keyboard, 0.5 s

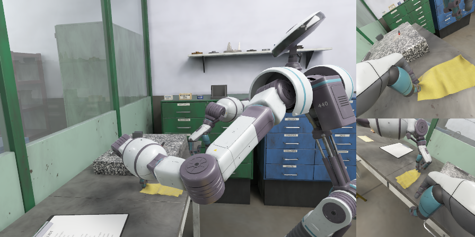R 96 442 1214, 10 97 -20, -99 7 -15, 17, tips 22 32 153, 23 84 155, 9 55 93. L -184 531 1139, 10 100 -2, -14 0 -99, 0, tips 22 -43 154, 25 -62 154, 9 -56 78. Camera 1401, -1 19 98, 100 4 0

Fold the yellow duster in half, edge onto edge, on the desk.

L> a5 f2 w1 thumb 0 1 0
